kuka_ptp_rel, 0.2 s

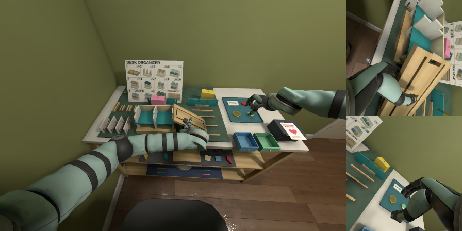R joints 100 87 -111 114 -149 50 -107, 535 -350 1022, 17 0 -99, 97 -17 17, 45, tips 13 10 105, 18 68 106, 3 68 105. L joints 61 7 -71 82 41 -114 -93, 530 -59 912, 96 -23 -17, 1 -56 83, 40, tips 13 -13 105, 18 -65 105, 3 -66 105. Torso joints 285. Base. Camera 120 1 1412, 68 3 -74, 4 -100 0

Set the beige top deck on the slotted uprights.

R: GRIP(45.2)
L: PTP_REL {A1 1.03, A2 -0.46, A3 -0.33, A4 -2.44, A5 -0.38, A6 2.47, A7 -1.03}
L: GRIP(40.6)
